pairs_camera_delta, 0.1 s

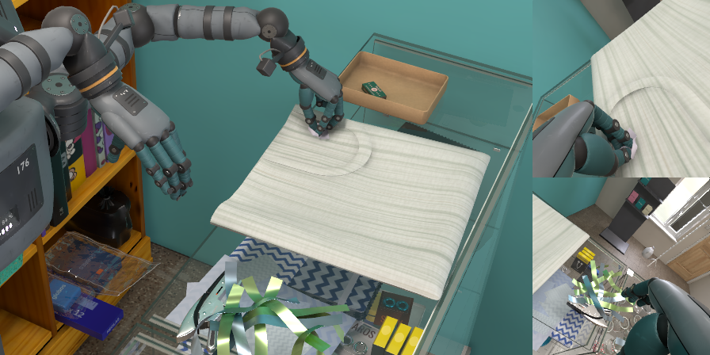R -164 -12 1231, -5 77 64, 89 32 -32, 96, tips 15 -12 123, 21 106 124, 4 106 125, -13 107 122, -28 104 102. L 99 -99 1708, -4 77 64, -96 -20 18, 0, tips 15 -41 124, 24 -52 126, 7 -56 124, -10 -40 63, -21 -39 57. Camera 2009, 4 -77 -64

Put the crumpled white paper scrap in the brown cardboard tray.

R: position x=+0 y=+0 z=+0 | L: position x=+0 y=-8 z=-7 rotation rx=+0.2 ry=-0.2 rz=+0.3 thumb thumb_x=+1 thumb_y=-10 thumb_z=-3 index index_x=-2 index_y=+7 index_z=-3 middle middle_x=+0 middle_y=+2 middle_z=-1 ring ring_x=+0 ring_y=+0 ring_z=-2 little little_x=+0 little_y=+0 little_z=-2
